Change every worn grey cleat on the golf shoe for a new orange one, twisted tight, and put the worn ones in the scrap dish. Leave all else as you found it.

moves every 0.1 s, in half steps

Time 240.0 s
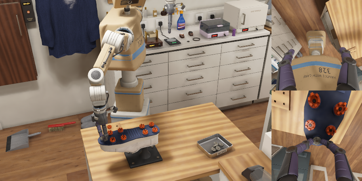C530 R449722532499600500550501413018t500483645i500517646e466626586 L545652709500600500486500401126t500575646i500426647e510588764

R499500502501480498500
R499500504500480500500
R499500502500480500500
R499500502500480500500
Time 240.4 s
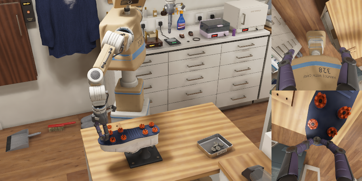C530 R449721532499600500561501421017t500483645i500517646e466626586 L545652709500600500486500401126t500575646i500426647e510588764

R499502502498480499500
R499502502498482499500
R499502502501488498500
hold
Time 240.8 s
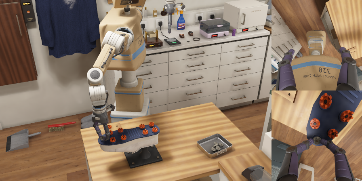C530 R449721532499600500569500428017t500483645i500517646e466627586 L545652709500600500486500401126t500575646i500426647e510588764

hold
R499502502500488500500t500526487
R499502502500480500500
R499502502500476500500t500525488i500464480
